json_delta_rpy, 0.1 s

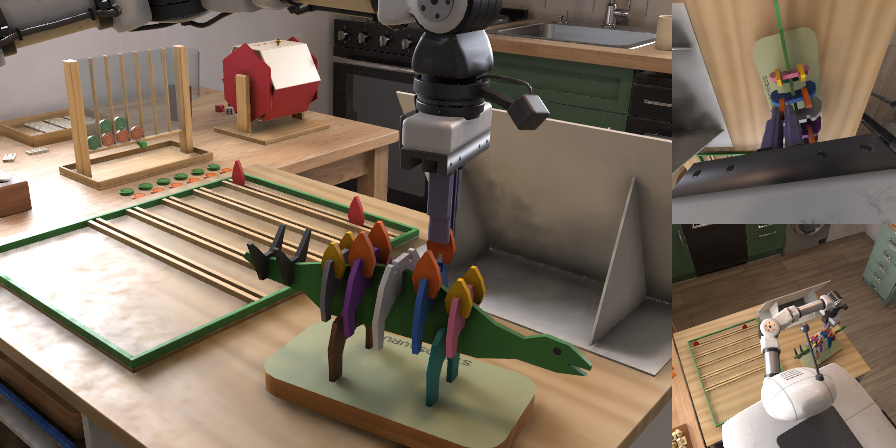R 573 -497 201, -1 0 -100, -99 -11 1, 5. Base. Camera -56 -838 487, 74 56 -37, 60 -80 0

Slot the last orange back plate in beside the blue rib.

{"arm": {"position": {"x": 0.1, "y": 0.6, "z": -2.7}, "grip": 0.00}}
